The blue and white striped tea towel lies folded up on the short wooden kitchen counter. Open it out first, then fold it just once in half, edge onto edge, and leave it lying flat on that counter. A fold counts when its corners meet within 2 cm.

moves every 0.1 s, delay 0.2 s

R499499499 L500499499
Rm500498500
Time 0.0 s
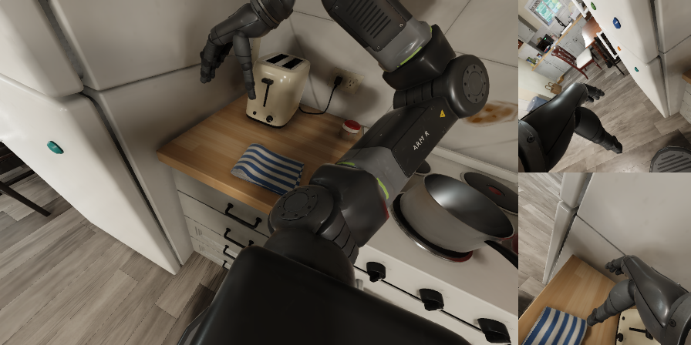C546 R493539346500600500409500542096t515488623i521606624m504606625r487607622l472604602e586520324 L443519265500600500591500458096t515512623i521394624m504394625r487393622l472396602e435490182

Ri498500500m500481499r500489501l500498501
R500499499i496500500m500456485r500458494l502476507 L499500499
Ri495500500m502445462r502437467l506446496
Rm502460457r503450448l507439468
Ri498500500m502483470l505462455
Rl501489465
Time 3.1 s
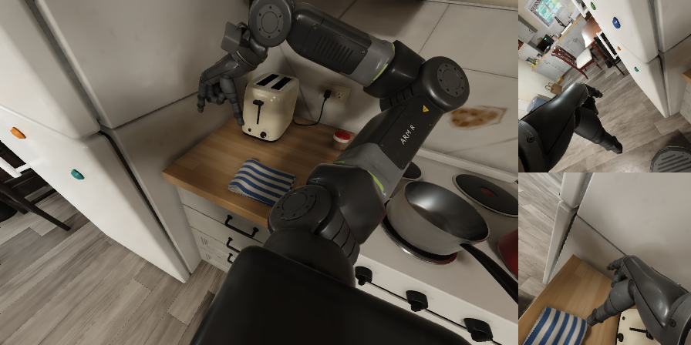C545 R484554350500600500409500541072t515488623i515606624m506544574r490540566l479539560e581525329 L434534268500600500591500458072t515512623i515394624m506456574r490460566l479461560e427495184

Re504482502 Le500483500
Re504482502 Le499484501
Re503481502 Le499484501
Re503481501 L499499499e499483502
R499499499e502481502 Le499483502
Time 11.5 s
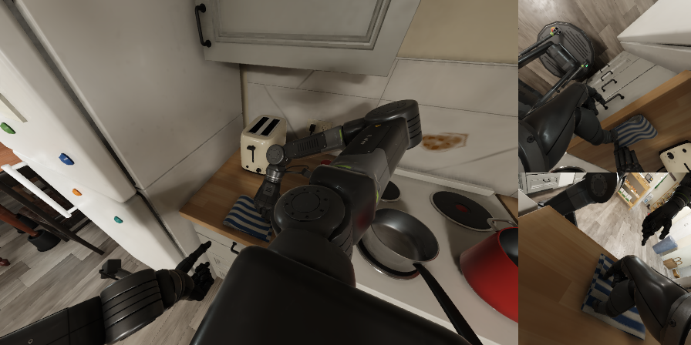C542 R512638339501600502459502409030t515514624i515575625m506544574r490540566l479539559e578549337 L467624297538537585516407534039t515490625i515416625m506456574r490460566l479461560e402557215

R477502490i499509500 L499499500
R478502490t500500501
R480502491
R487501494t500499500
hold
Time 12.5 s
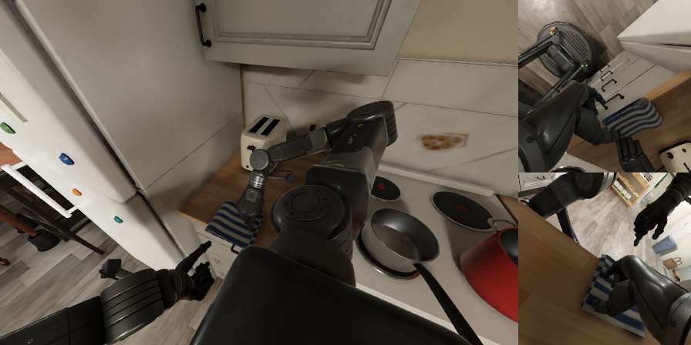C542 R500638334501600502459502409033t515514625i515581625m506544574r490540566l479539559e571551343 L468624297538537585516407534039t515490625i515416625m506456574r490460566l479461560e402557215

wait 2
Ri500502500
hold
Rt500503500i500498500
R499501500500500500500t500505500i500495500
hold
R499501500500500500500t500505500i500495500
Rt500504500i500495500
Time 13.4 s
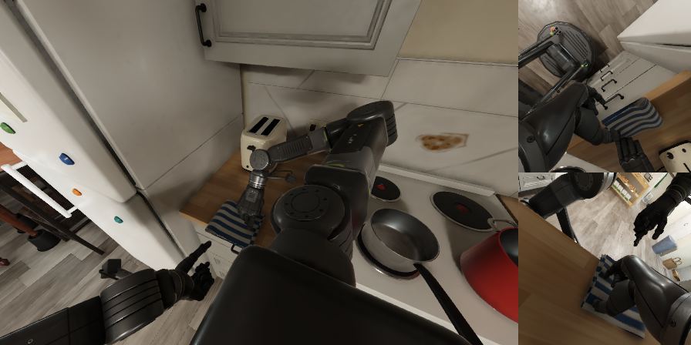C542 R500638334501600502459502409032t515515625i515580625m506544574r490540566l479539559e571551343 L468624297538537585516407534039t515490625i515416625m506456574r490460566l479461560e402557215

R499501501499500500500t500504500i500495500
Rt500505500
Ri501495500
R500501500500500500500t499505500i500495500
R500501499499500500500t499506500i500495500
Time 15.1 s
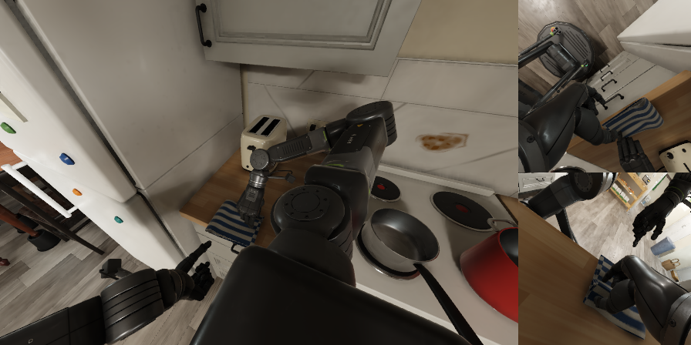C542 R499638334500600500459500409019t515522625i515569626m506543574r490540566l479539559e571552344 L468624297538537585516407534039t515490625i515416625m506456574r490460566l479461560e402557215

Rt501515497i502486496m500500497r500500497l501500497
Rm500500497r500500497
Rm500500497r500500497l501501497
Ri500496499m500500497r500500497
Rt500508498i500495499m500500497r500500497l500500498
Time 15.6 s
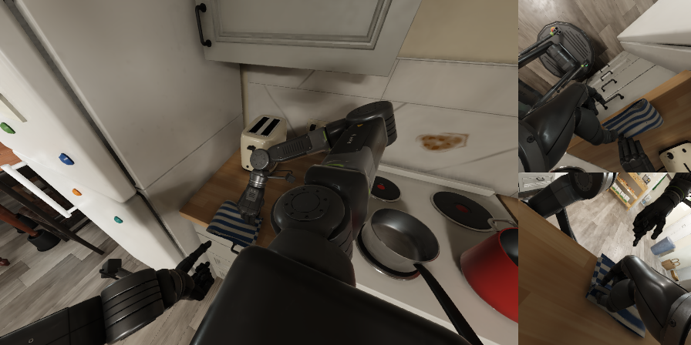C542 R499638334500600500459500409005t515530623i516557624m506543571r490540563l479539556e571552343 L468624297538537585516407534039t515490625i515416625m506456574r490460566l479461560e402557215

Rt500507498i500496499l500500498
Rt500501499i500503500m500500501r499500500l501500500
Rt500492501i499513502m500500502r500500502l500500504
Rt500486501i499519502m500500502r500501505l500499503
R500500499t500486501i499519501m500500502r500501504
Rt500487501i499518501m500500502l500500502
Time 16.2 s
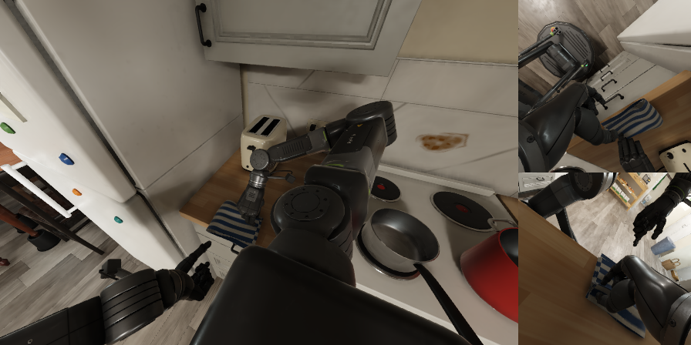C542 R499638334500600500459500409006t515530623i516558624m506543569r490540561l479540554e571552343 L468624297538537585516407534039t515490625i515416625m506456574r490460566l479461560e402557215

Rt500493500i499514500m500500502r500500502l500500502
Rt500499500i500510500m500500504
Rt500502500i500507500m500500503l500500501
R499500499
Ri500502501
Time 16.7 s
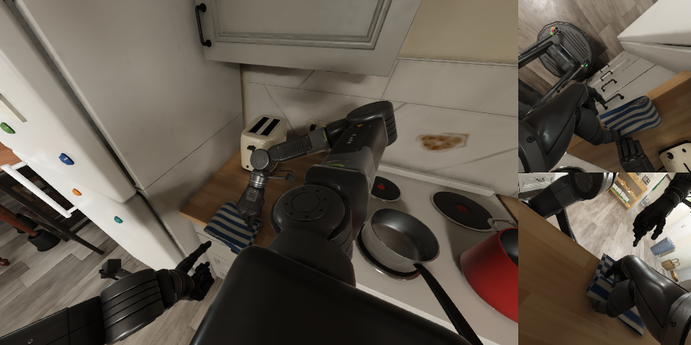C542 R500638334499600500459500409033t515514624i515581625m506543573r490540566l479539559e571552343 L468624297538537585516407534039t515490625i515416625m506456574r490460566l479461560e402557215

Ri500501501
R499498499i500500501
R499490499502500499500i500499500
R499483497i500498500
R496482491502500499500i500497500
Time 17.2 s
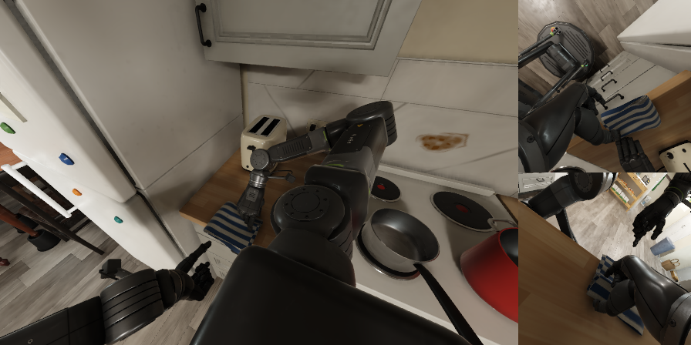C542 R499638334499600500459500409032t515516624i515582626m506543574r490540566l478539559e571552343 L468624297538537585516407534039t515490625i515416625m506456574r490460566l479461560e402557215

R493486484i500497500
R491492480
R491497480
R494499487i500499500
hold
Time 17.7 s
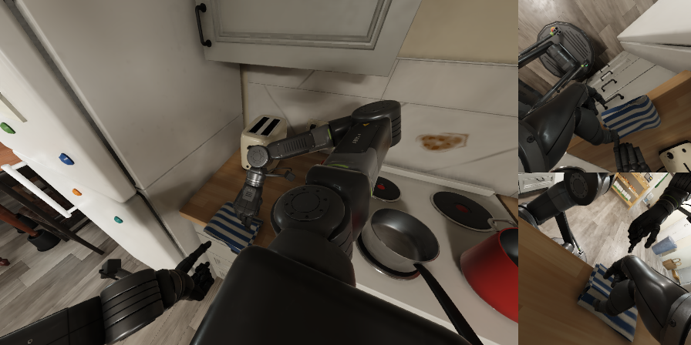C542 R498631330501600502459502409030t515516624i515579626m506543574r490540566l478539559e572550342 L468624297538537585516407534039t515490625i515416625m506456574r490460566l479461560e402557215

R499499499
hold
hold
R497504505
R495508511
R496511510
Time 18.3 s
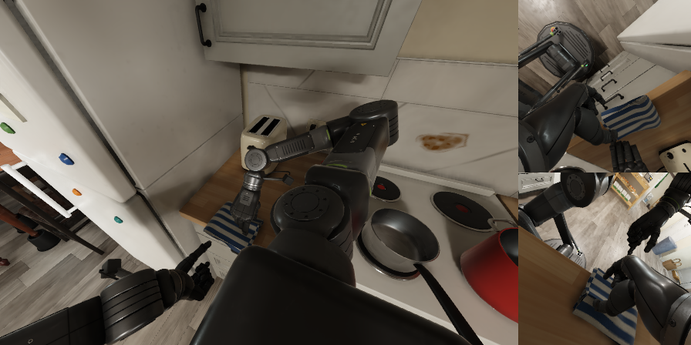C542 R496631325501600502459502409029t515516624i515578626m506543574r490540566l478539559e571551343 L468624297538537585516407534039t515490625i515416625m506456574r490460566l479461560e402557215

R498512505
R499511501
R499509500
R499505499
hold
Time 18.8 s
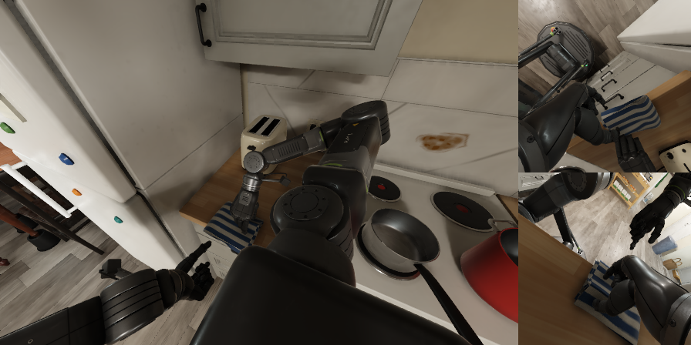C542 R495637329501600502459502409029t515516624i515578626m506543574r490540566l478539559e568552345 L468624297538537585516407534039t515490625i515416625m506456574r490460566l479461560e402557215

R500502500
Ri500501500
hold
Ri500501500
hold
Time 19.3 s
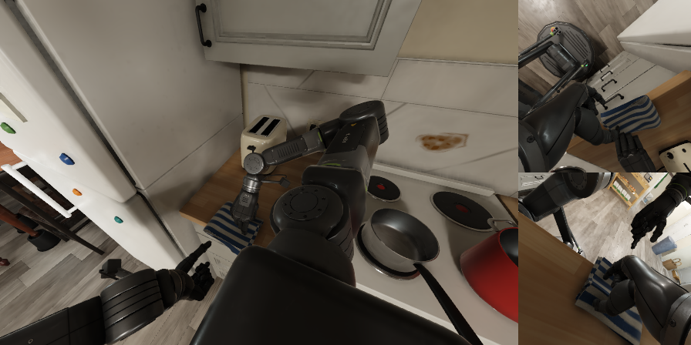C542 R495638329500600502459502409029t515516624i515577625m506543574r490540566l478539559e568552346 L468624297538537585516407534039t515490625i515416625m506456574r490460566l479461560e402557215

Ri500501500
hold
hold
R502501505
R505501511i500501501
R506501515
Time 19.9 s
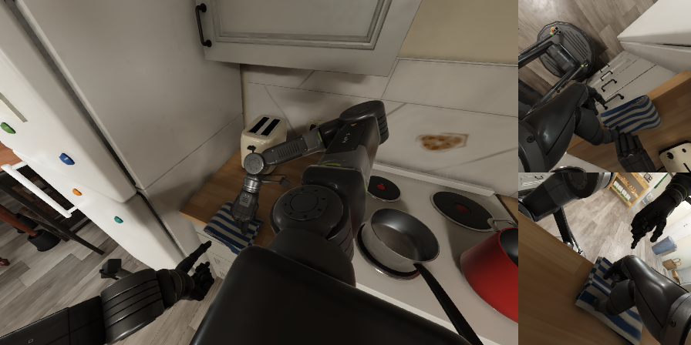C542 R495638329500600502459502409029t515516624i515577625m506543574r490540566l478539559e568552346 L468624297538537585516407534039t515490625i515416625m506456574r490460566l479461560e402557215

R506501515t500504500i501495500
R505498512t500510499i501487499m500500498r500500498l501500499
R503494508t501518497i502479497m500500497r500500497l501500497
R501488502t501520495i502478495m500500497
R500483495t501512498i501488498m500500497r500500497l501500497
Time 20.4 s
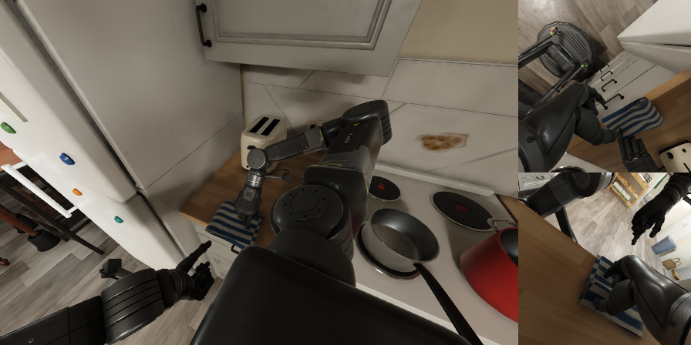C542 R497638335500600501459501409026t515520624i515578625m506543574r490540566l479539559e569552345 L468624297538537585516407534039t515490625i515416625m506456574r490460566l479461560e402557215

R497485484t499484503i499515503m500500502r500500502l500500502
R495491475m500500502
R494496474t499483502
R494498479m500500502l500500502
R496499488l500500501
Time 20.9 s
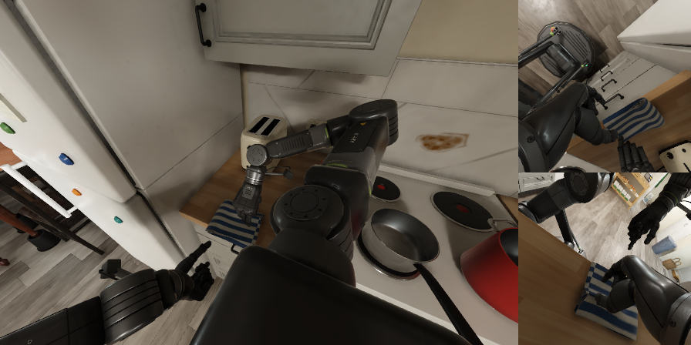C542 R497632332501600502459502409013t515527624i516568625m506543572r491540564l479539557e571550343 L468624297538537585516407534039t515490625i515416625m506456574r490460566l479461560e402557215

R498499495
hold
hold
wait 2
R499501498500496500500t501502500i500498500
R500503497500493500500t500502500
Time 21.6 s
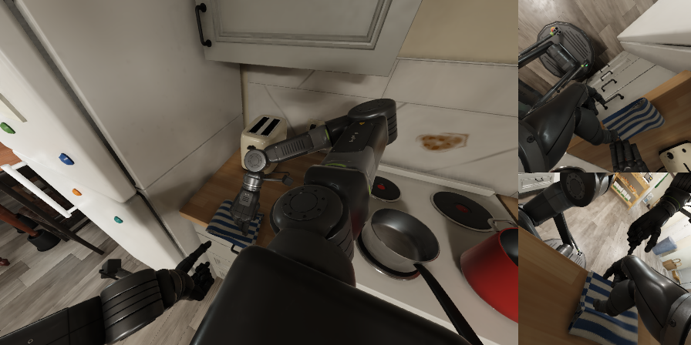C542 R496632325501600502459502409029t515516624i515577626m506543574r490540566l479539560e571550343 L468624297538537585516407534039t515490625i515416625m506456574r490460566l479461560e402557215

R500508497500492499500
R500512497500493499500
R499513498500495500500
R499512499
R500507499
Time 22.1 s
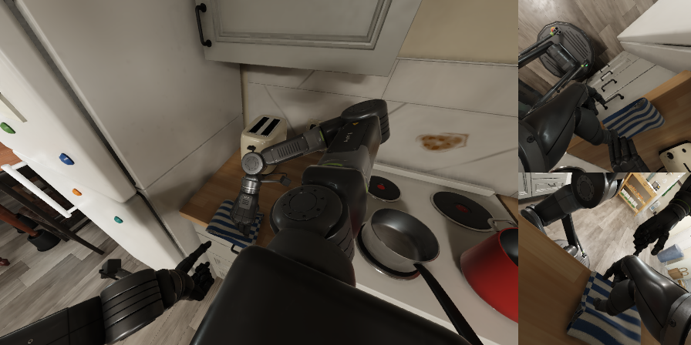C542 R496635324501600502468502405026t515518624i515575626m506543574r490540566l479539560e568551346 L468624297538537585516407534039t515490625i515416625m506456574r490460566l479461560e402557215

hold
hold
hold
Ri500501500
Rt501501500
hold
